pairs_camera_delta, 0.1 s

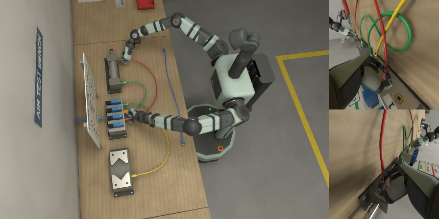R -292 -336 1744, -73 26 63, 15 96 -21, 4, tips 15 26 91, 16 49 92, 5 37 53, -8 37 47. L -222 57 1582, -69 49 53, 17 83 -53, 4, tips 16 -27 91, 15 -50 92, 6 -38 53, -9 -36 47. Base. Camera 1522, 6 -40 -92

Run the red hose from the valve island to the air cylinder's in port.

R: position x=-4 y=-1 z=-1 rotation rx=+0.0 ry=-0.1 rz=+0.2 grip=-4 thumb thumb_x=+2 thumb_y=+21 thumb_z=-14 index index_x=+4 index_y=-20 index_z=-15 middle middle_x=+0 middle_y=+0 middle_z=+1 ring ring_x=+0 ring_y=-1 ring_z=+1 | L: position x=-4 y=+2 z=-1 rotation rx=+0.0 ry=-0.1 rz=-0.1 grip=-4 thumb thumb_x=+2 thumb_y=-22 thumb_z=-14 index index_x=+5 index_y=+19 index_z=-14 middle middle_x=+0 middle_y=-1 middle_z=-1 ring ring_x=+0 ring_y=+0 ring_z=+0 | base forward=+0 left=+0 turn_left=+0.0
